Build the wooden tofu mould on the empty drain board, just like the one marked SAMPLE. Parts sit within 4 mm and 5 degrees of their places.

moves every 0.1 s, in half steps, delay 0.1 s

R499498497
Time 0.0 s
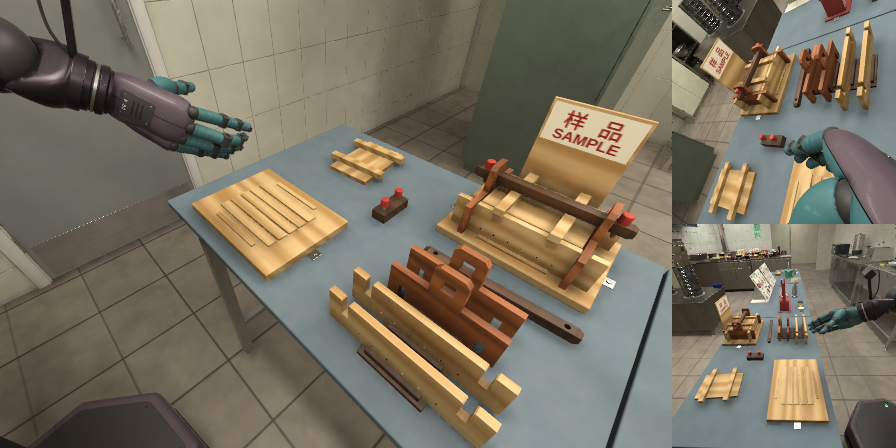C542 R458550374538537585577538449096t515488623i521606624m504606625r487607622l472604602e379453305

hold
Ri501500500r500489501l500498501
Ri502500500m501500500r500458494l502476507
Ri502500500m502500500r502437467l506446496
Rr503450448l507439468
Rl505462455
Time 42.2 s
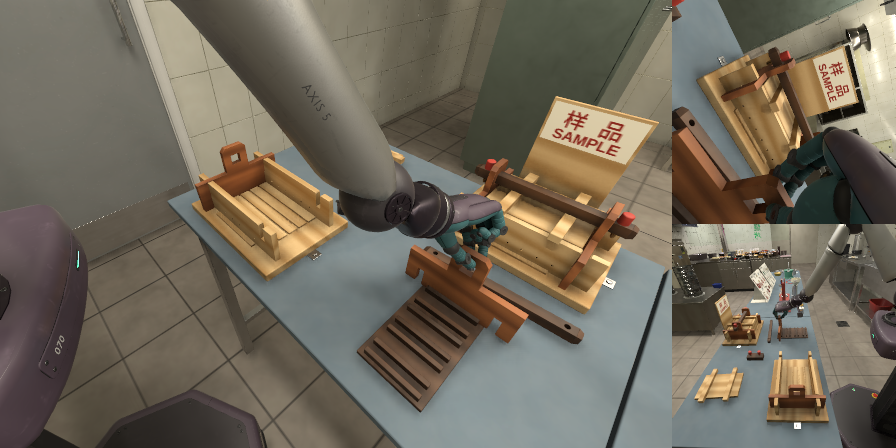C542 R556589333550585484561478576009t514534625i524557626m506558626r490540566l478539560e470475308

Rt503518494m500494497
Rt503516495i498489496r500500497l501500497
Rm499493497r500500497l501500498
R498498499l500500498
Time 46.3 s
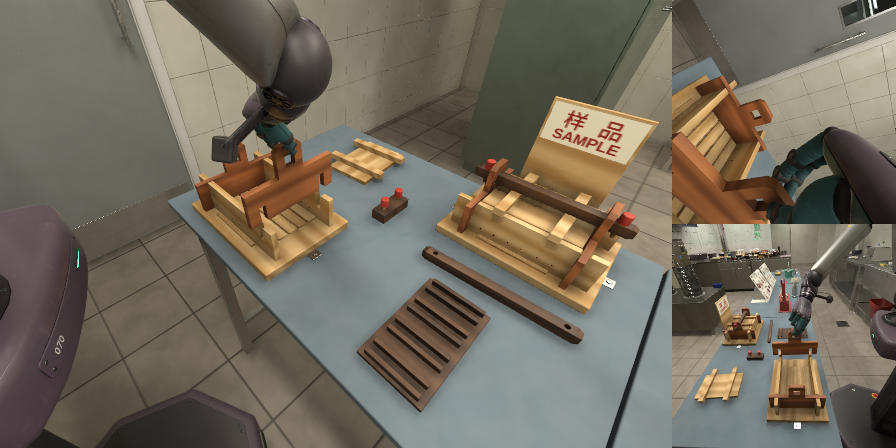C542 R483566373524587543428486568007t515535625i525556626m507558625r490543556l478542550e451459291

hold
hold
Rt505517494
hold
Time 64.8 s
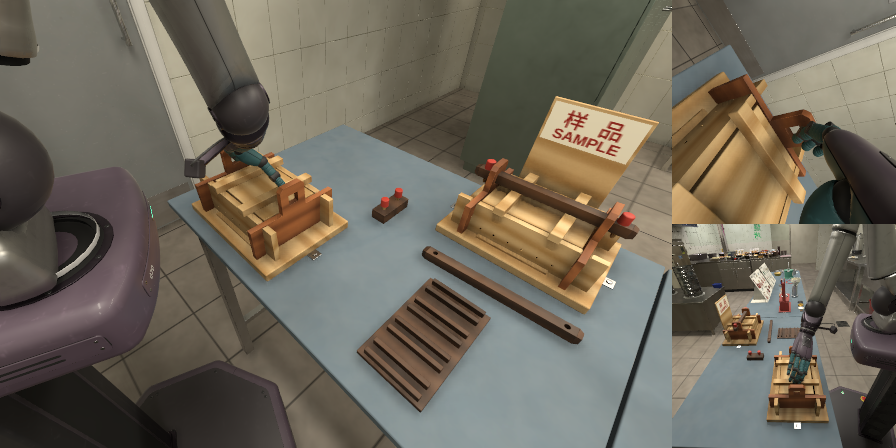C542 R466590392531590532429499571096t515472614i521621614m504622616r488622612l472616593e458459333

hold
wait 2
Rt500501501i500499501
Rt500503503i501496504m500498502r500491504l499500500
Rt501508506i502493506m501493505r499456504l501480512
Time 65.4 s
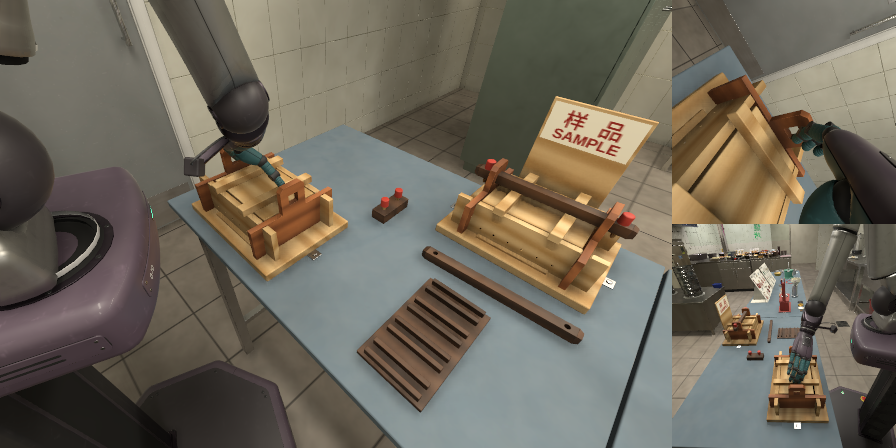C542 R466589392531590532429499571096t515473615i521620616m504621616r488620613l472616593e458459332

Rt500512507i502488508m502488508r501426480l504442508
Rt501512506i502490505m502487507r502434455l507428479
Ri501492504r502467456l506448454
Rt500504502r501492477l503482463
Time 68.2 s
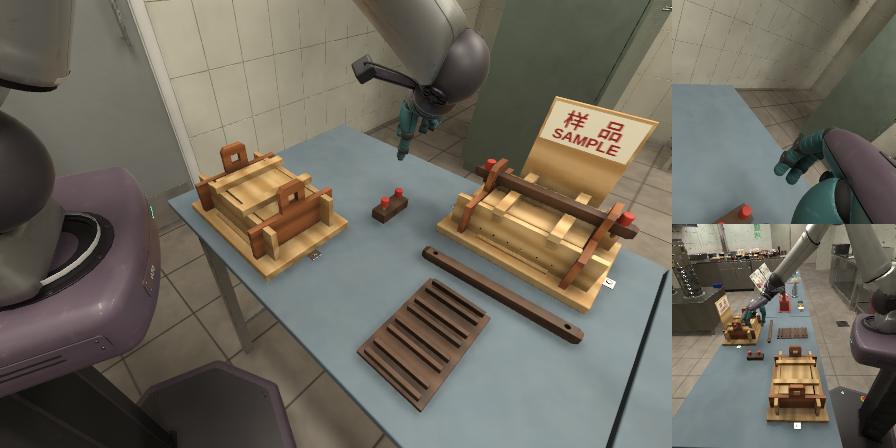C542 R540571386490596525529479593044t515516625i523575626m506575625r490540566l478539560e477469330

R607518448503542530500t500505500m500498500
R606522446503544528500t500506499i500496499m500497499r500500499l501500499
R604524443502544528500t500510498i500494499m500494499r500500497l501500497
R601526442502542528500t500501500i501500500m501500500r500500499l501500500
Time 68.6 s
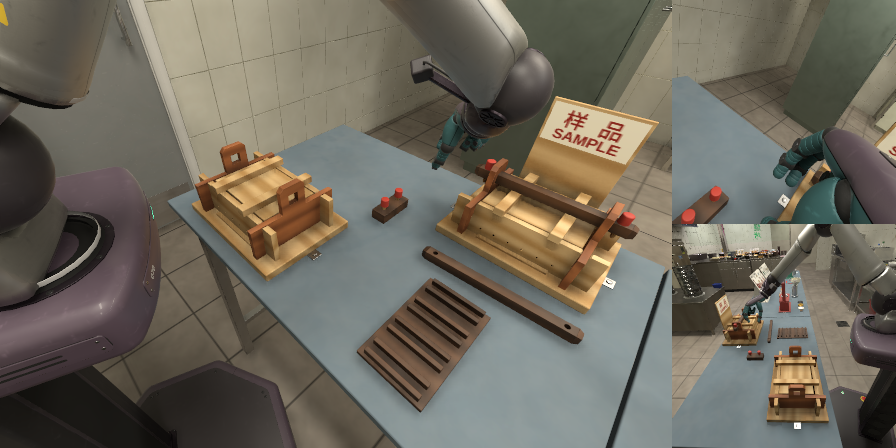C542 R559575378480593530555485582029t515525624i524569625m506569624r490540565l479539558e486477331

R589524445503538524500i500502501m500502501r500500501l500500501
R572522452502530520500m500503501
R549516465502522513500i500501500
hold
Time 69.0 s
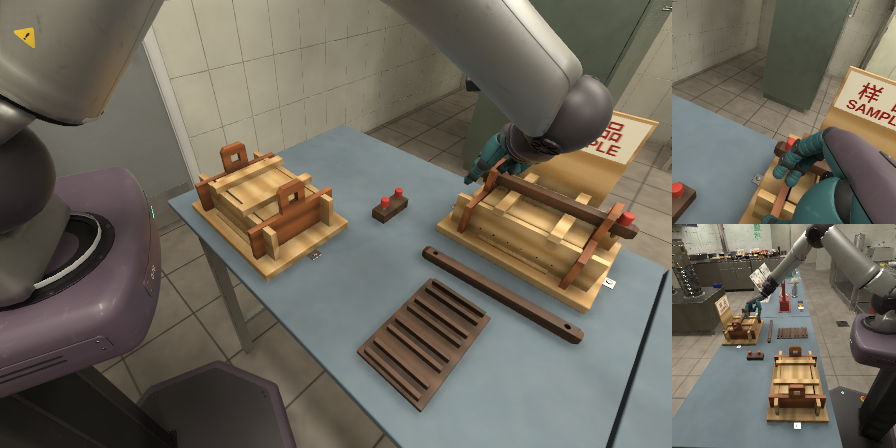C542 R569578371475591535568491573035t515522624i524572626m506572625r490540566l479539560e493485330

hold
hold
hold
hold
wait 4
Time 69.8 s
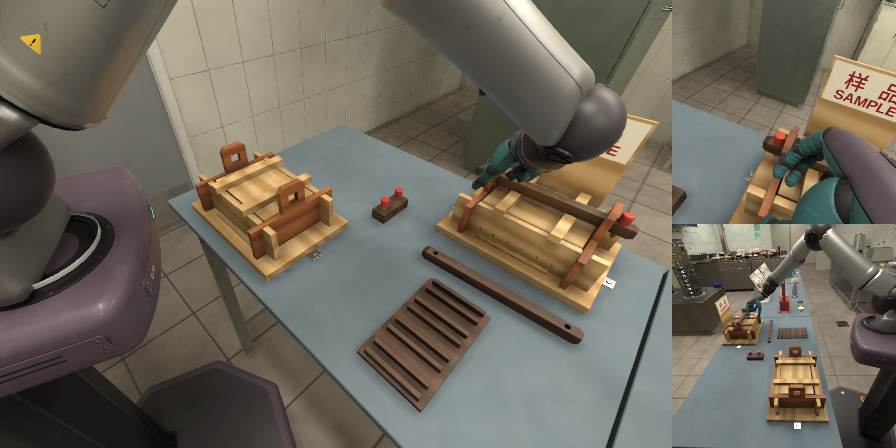C542 R570579370475590535570492571035t515522625i524572626m506572625r490540566l479539560e494486329

B499496500
R498498499 B498485500
B496470500
B495455501
B494446501
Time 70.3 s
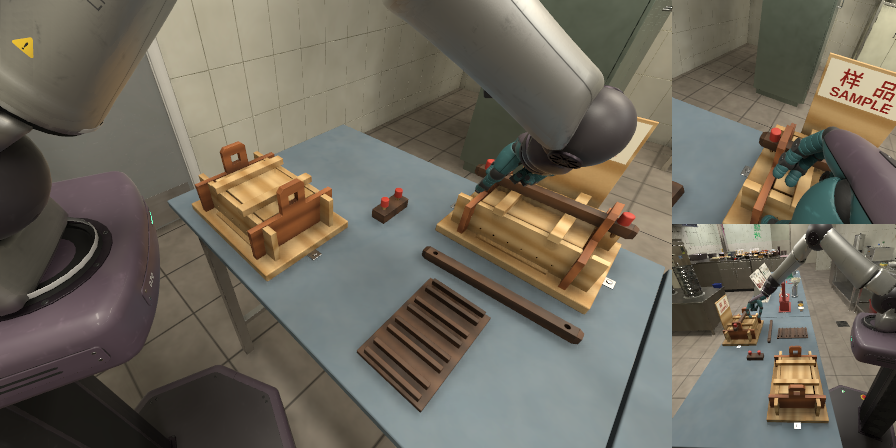C542 R573579361475590535570492571035t515522625i524572626m506572625r490540566l479539560e497486319

B494442501
B494444500
B494452500
B495465500
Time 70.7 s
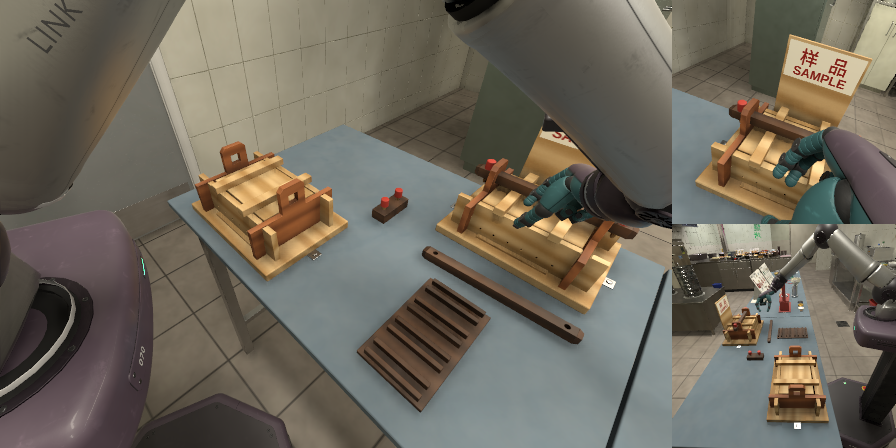C542 R580579340475590535570492571035t515522625i524572626m506572625r490540566l479539560e504486297

B498481501
hold
hold
hold
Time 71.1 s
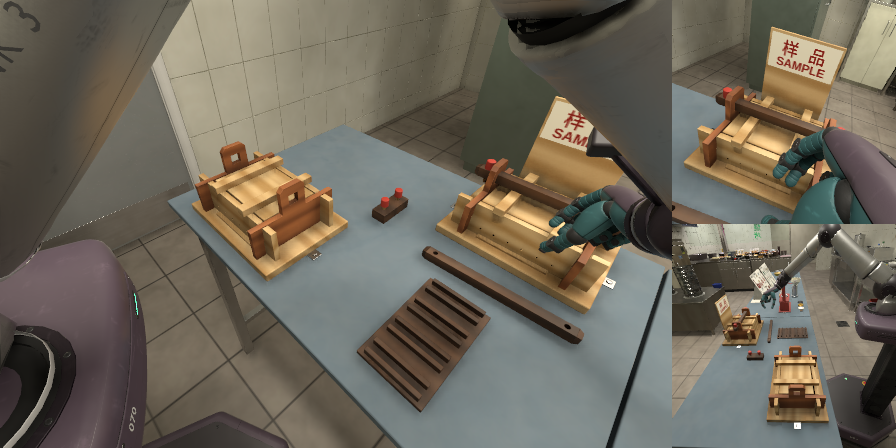C542 R582579334475590535570492571035t515522625i524572626m506572625r490540566l479539560e505486293

hold
hold
hold
hold
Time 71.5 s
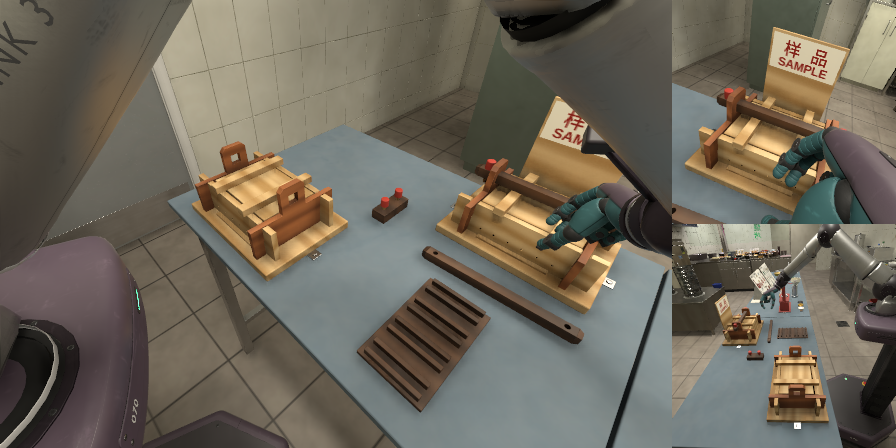C542 R582579334475590535570492571035t515522625i524572626m506572625r490540566l479539560e505486293

hold
R498518499
R498540499
R497572501
R497594501
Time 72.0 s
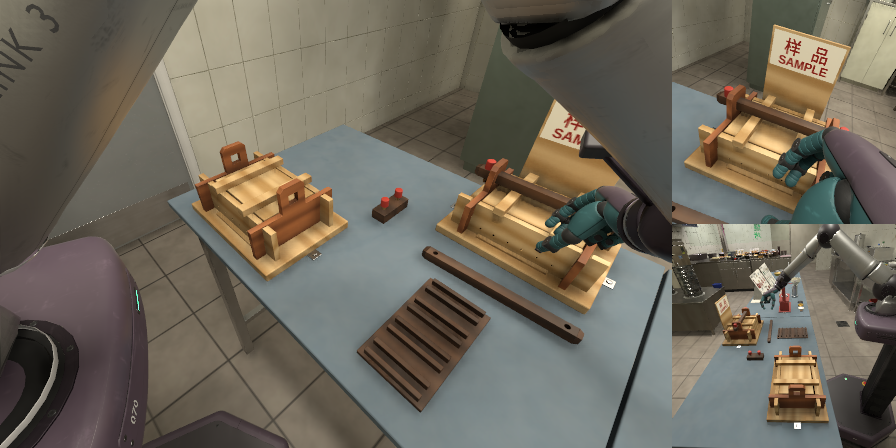C542 R582583334475590535570492571035t515522625i524572626m506572625r490540566l479539560e507488293

R497608501
R496610499
R496596499
R498574499
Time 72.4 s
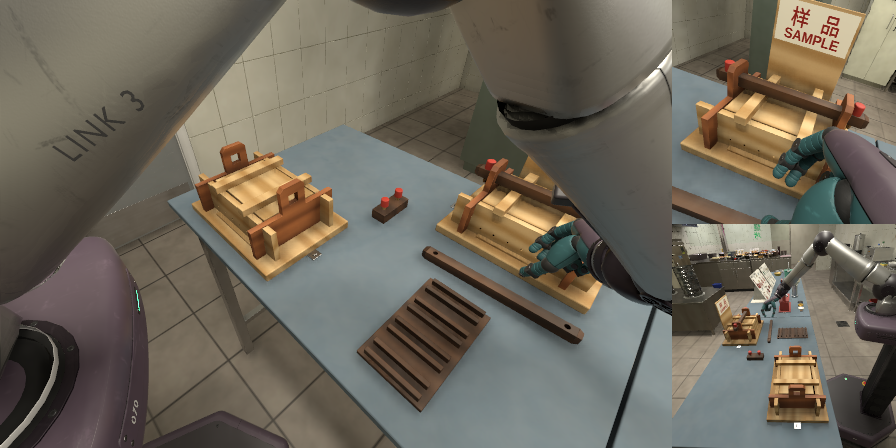C542 R582598335475590535570492571035t515522625i524572626m506572625r490540566l479539560e513498293

R498546499
hold
hold
hold
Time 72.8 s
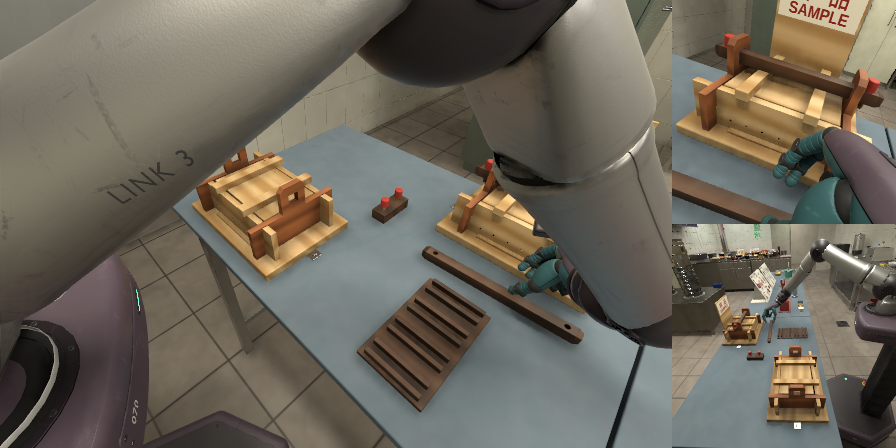C542 R582606335475590535570492571035t515522625i524572626m506572625r490540566l479539560e515501293

hold
R498522499
R498544499498500499500t500506500i500494500m500495500
R498560499
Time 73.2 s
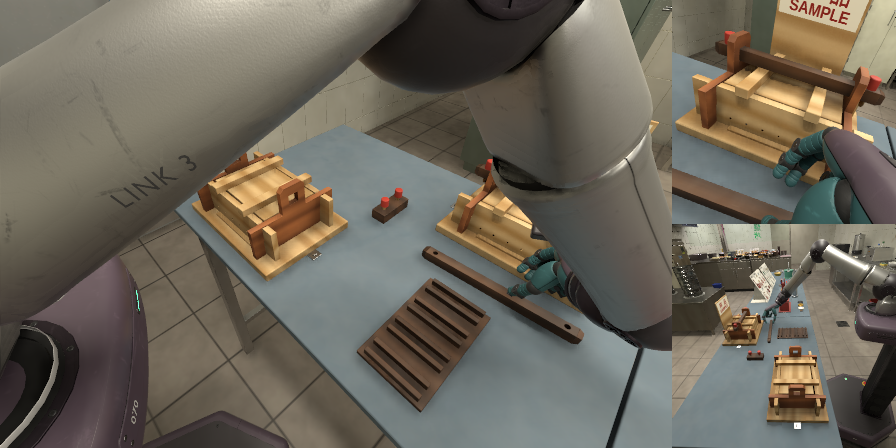C542 R582608335475590535570492571033t515523625i524571626m506571626r490540566l479539560e515503293

R498560499t500506500i500494500m500495500e519544493
R498544499t500505500i500494500m500495500
R498526499t500504500i500494500m500495500
R501512498t500504500i500494500m500495500
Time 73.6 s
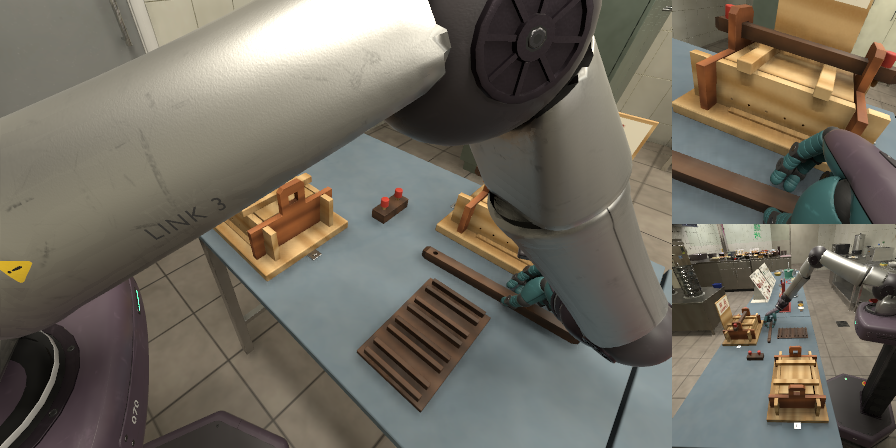C542 R582616335475590535570492571019t515530625i524563626m506564626r490540566l479539560e518509293

Rt499500500i500499500m500494500
R499504497m500497500
Rt500507498i499495498m500498498r500500499l500500499
Rt501515496i498492498m500496497r500500497l500500497
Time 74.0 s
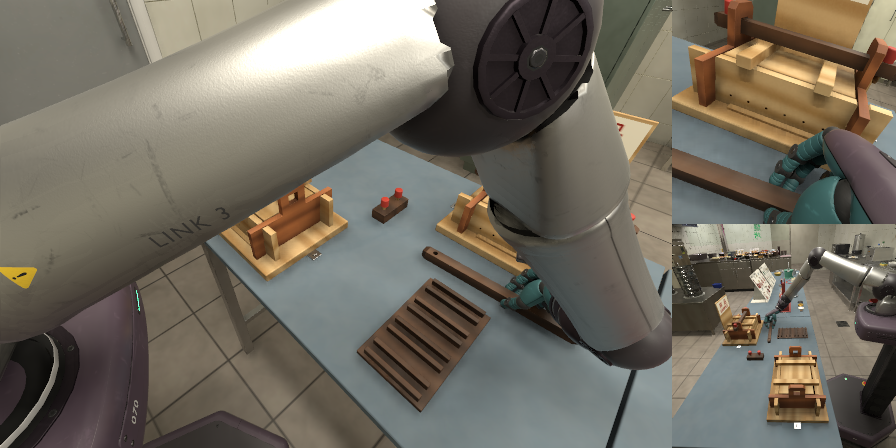C542 R582617335475590534570492571017t515529625i524561626m506561626r490540566l479539560e518509292

Rt502519494i498490497m500494497l501500497
Rr500500497
Rt502517495m499493497r500500497l501501497
R498496499t502516495r500500497
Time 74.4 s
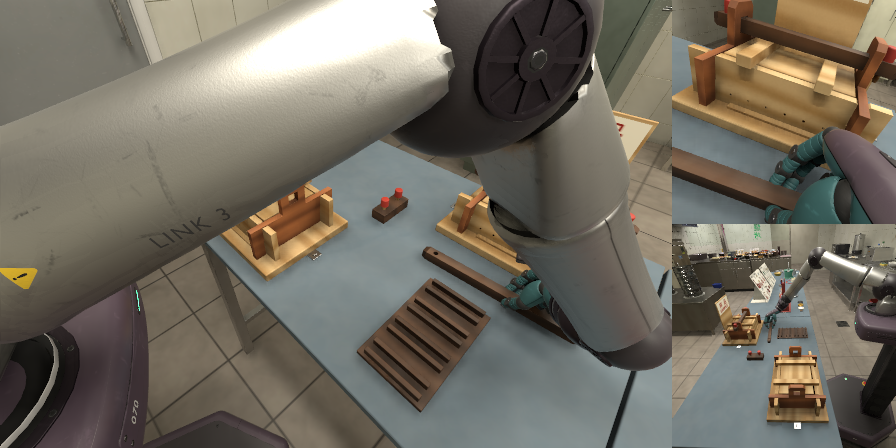C542 R582617335475590534570492571015t515531624i524561626m506562625r490540562l479539556e518509292

R496478499r500500497l500500498
R488456498r500500497l500500498
R465436499501502503500
R437428501
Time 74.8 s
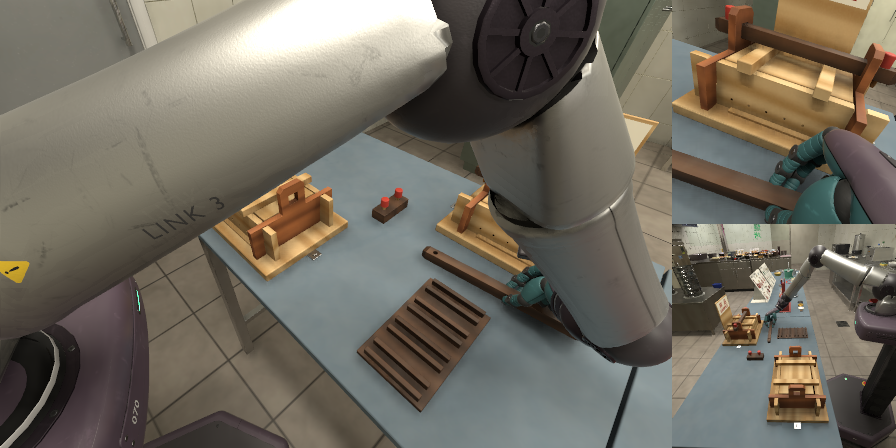C542 R580613335475590535570492571015t515531624i524561626m506561625r490540559l479540553e516505293

R407432501503502505500m500494498r500501498l500501498
R384440502503502505500
R371448502504502506500
R365452503504502506500r499501499l500501499
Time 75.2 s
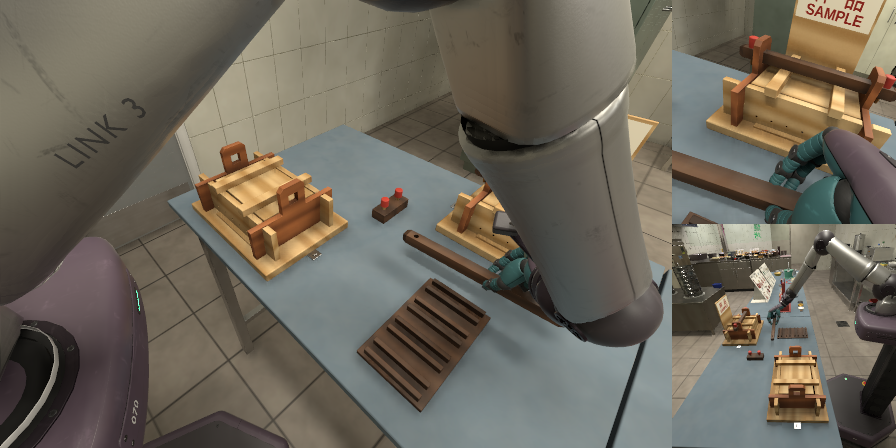C542 R562602335474589537572493569015t515531624i524561626m506561625r491541557l478541551e508490292

R363454502504502506500
R363454502504502506500
R363454502504502506500r500502499
R365454501503502505500
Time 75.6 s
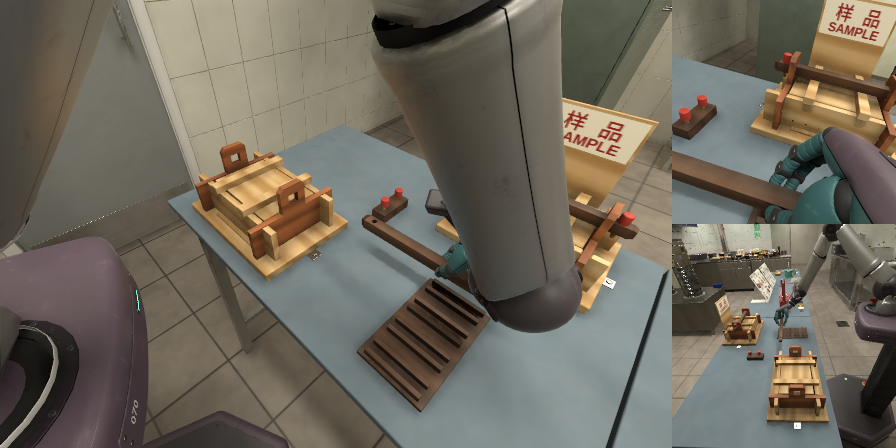C542 R544596336472588539573493568015t515531624i524561626m506561625r490542556l478542551e499477290

R367456501503502505500
R374462506503502505500
R396476510
R420492514
